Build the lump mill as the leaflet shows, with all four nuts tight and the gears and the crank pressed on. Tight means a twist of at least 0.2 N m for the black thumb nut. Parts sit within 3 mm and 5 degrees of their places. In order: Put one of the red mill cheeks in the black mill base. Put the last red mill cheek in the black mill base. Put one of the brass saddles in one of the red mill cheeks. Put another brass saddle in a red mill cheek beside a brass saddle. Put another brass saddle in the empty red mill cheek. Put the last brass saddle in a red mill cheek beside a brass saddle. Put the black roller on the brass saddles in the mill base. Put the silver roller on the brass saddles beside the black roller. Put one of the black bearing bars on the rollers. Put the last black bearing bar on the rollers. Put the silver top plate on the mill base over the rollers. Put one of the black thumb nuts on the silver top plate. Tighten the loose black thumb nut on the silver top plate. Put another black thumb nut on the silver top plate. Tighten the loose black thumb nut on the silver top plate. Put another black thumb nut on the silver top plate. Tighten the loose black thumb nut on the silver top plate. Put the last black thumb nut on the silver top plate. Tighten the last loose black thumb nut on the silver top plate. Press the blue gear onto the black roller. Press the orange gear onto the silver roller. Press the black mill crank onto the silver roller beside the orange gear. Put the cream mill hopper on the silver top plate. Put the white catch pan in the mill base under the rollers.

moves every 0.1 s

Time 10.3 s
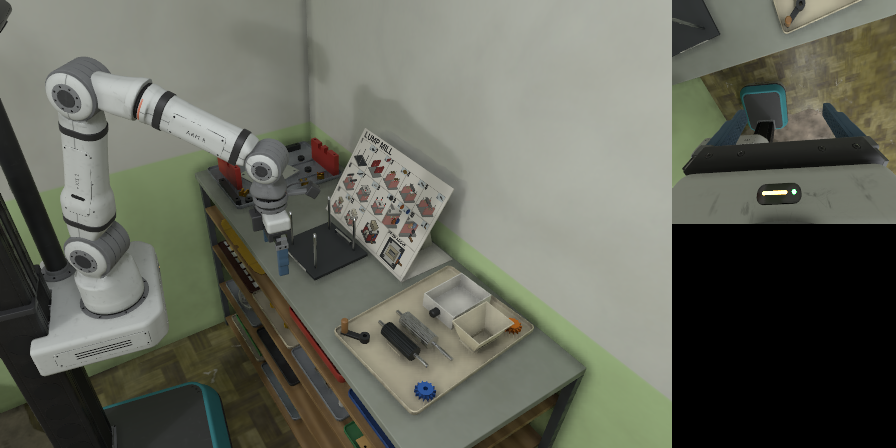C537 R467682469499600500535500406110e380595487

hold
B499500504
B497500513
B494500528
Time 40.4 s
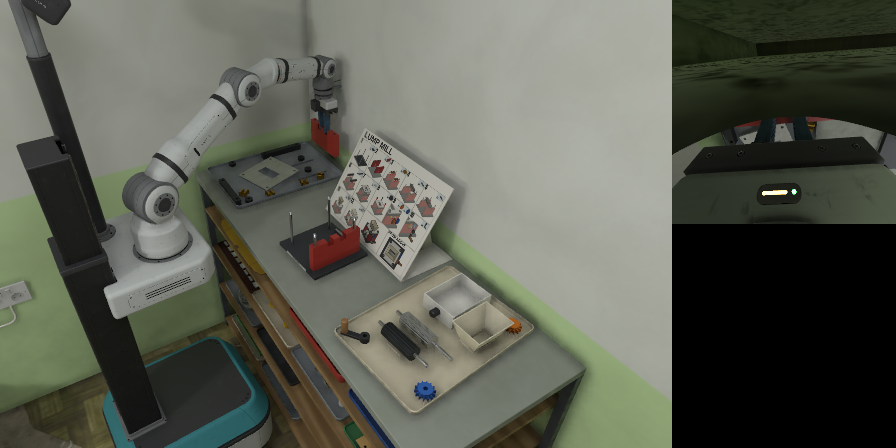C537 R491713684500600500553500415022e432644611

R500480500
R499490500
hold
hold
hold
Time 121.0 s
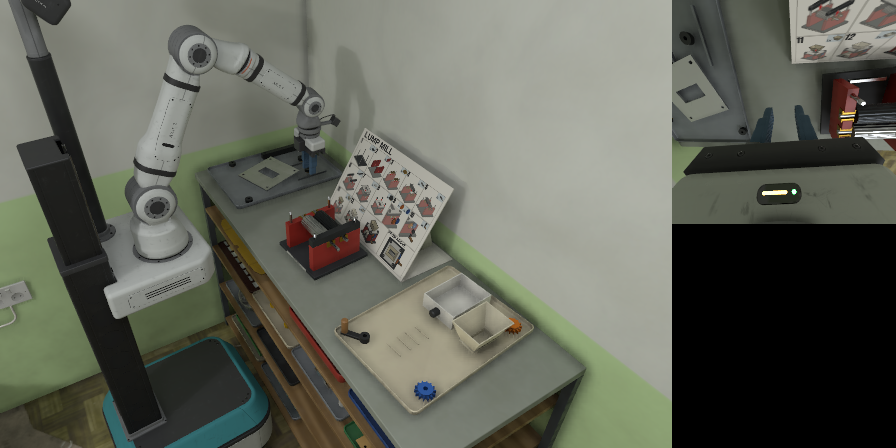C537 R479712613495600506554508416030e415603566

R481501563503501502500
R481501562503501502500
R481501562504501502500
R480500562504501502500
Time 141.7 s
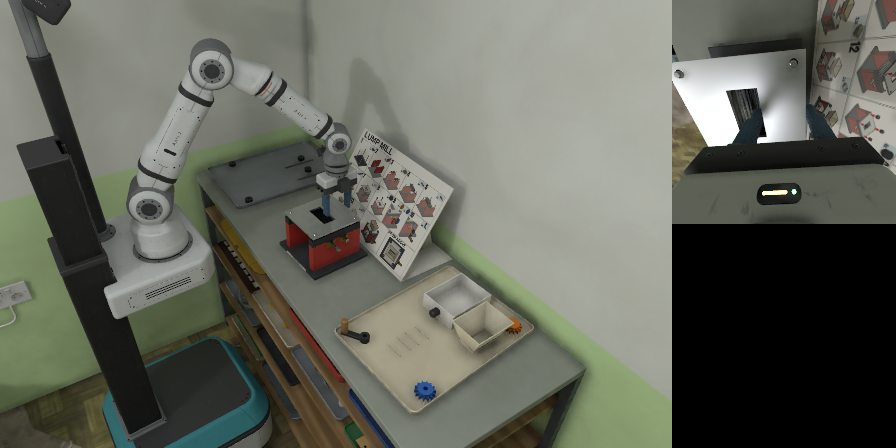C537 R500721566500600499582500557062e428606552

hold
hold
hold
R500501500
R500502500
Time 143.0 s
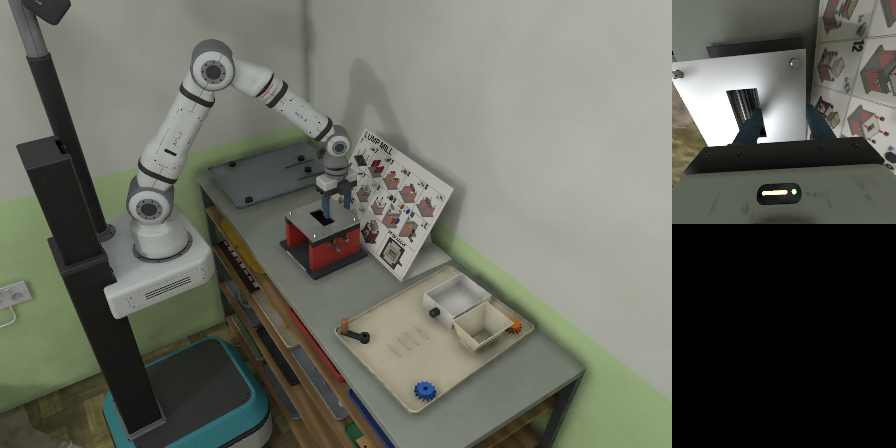C537 R500723566500600499582500557062e429607552

hold
hold
hold
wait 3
R500498500
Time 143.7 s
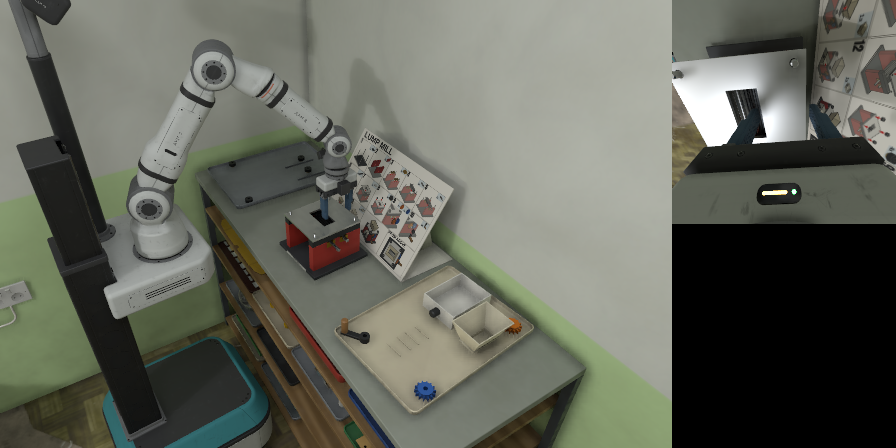C537 R500723566500600499583500556072e429607552

R499490502
R496481507501499500500
R486479523503495503500
R475483539505490506500
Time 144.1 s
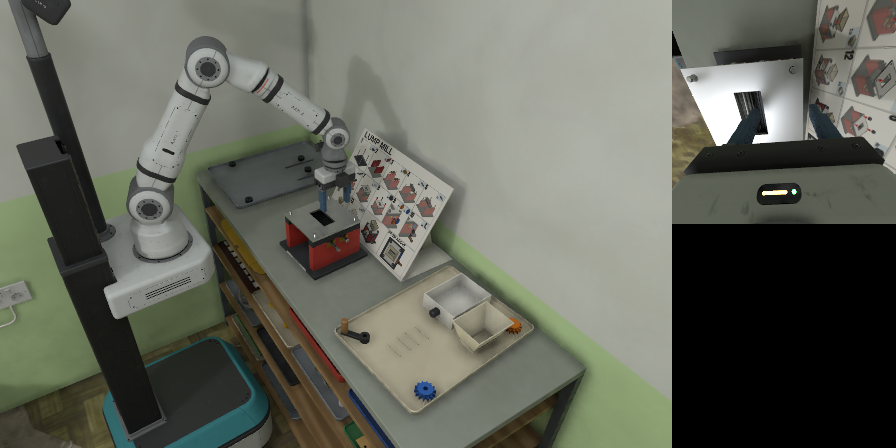C537 R497717570499600501581500559072e425605553

R468487551508484509500
R464487555511481511500
R462487556512481511500
R461488556512482508500
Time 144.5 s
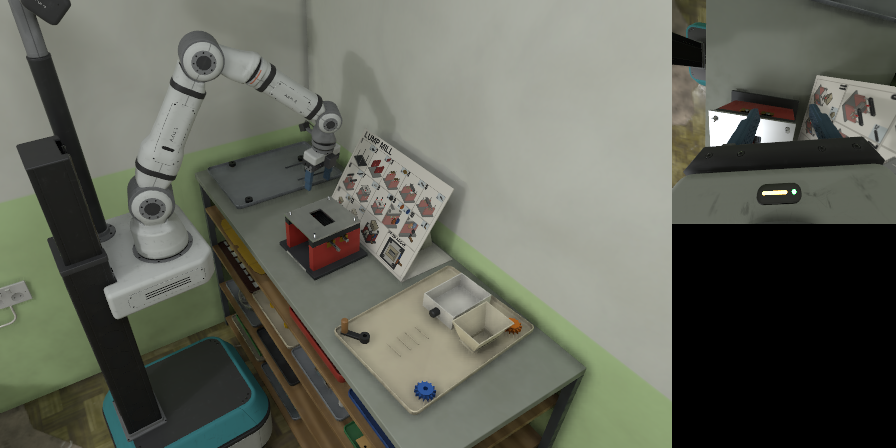C537 R483711592484598512564501577072e421603558

R463489555511486495500
R464489552511491482500
R464489548510494471500
R465493543509496466500
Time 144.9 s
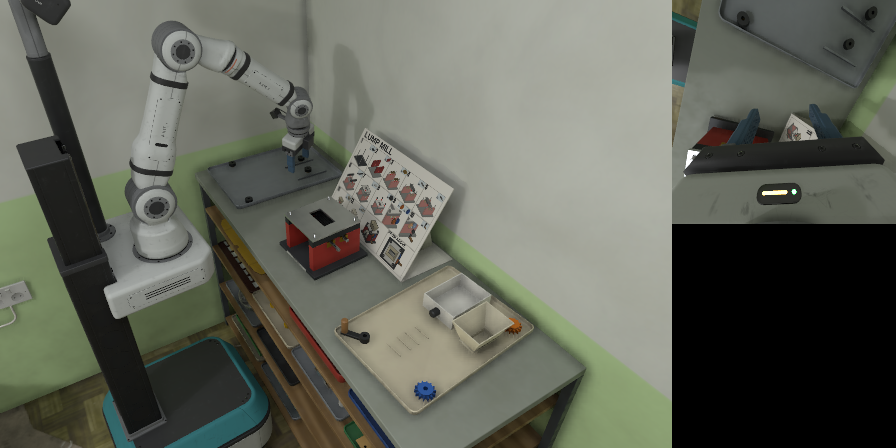C537 R468707614502597524549478585072e404597559

R463500543507503476500
R460508545506512491500
R461515545505523506500
R462520542504530516500
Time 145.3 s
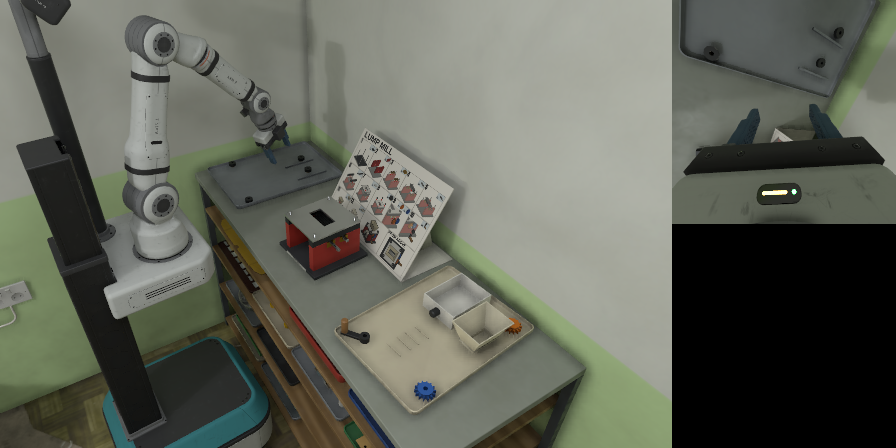C537 R453710632523593528556464574072e394595562

R464520540503534520500
R465521540502535520500
R462522541501534519500
R459522542500529517500
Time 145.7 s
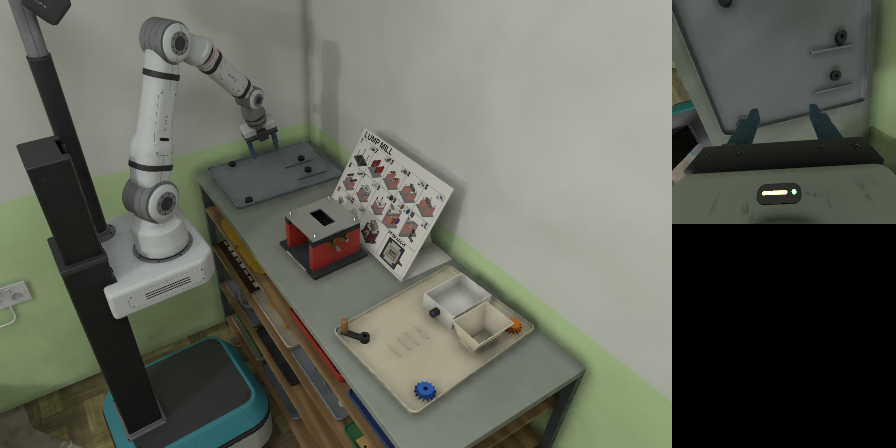C537 R438718650510597523592482536072e397600576

R457522544497511511500
R456523545495492505500
R455522544494481503500
R454521542494477502500
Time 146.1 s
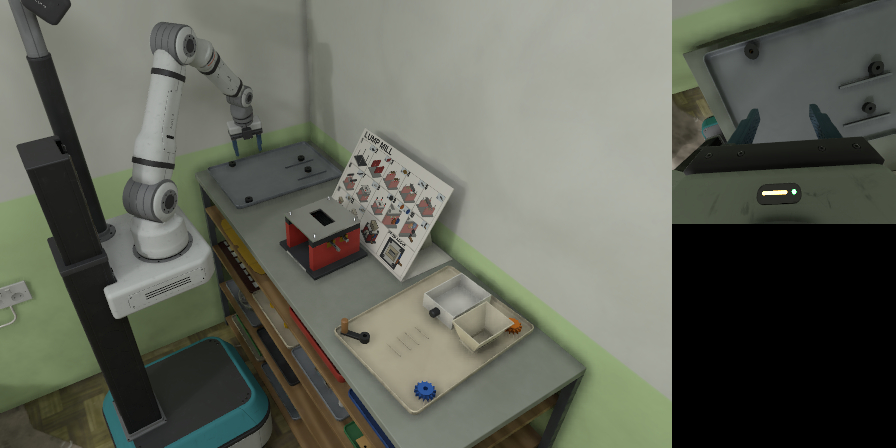C537 R420727668500599516592494538072e396608593

R455520541495477502500
R459521538496481503500
R471521527498488502500
R484520515500494501500
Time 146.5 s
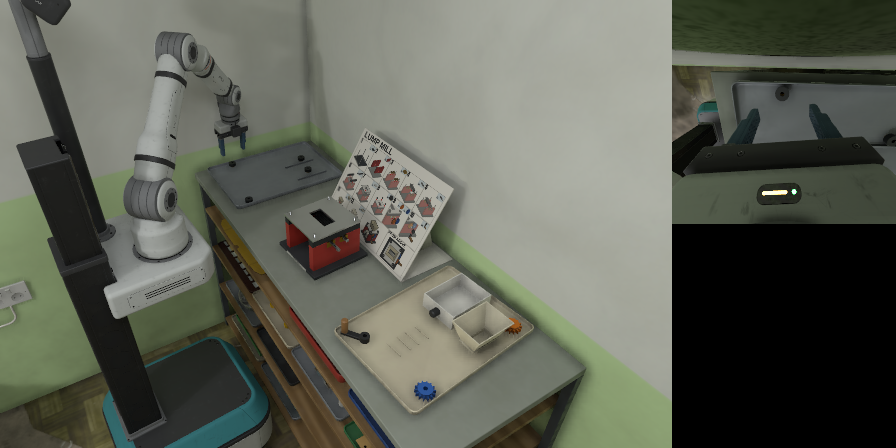C537 R404736683494599508579500561072e392618608

R493512506
hold
R500500500
R501500499
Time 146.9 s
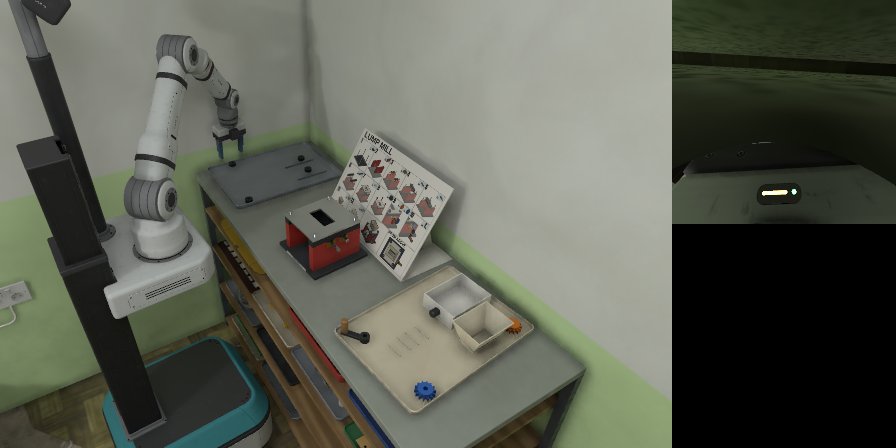C537 R402739684493599509578500563072e392620610

hold
hold
hold
R501500500
hold
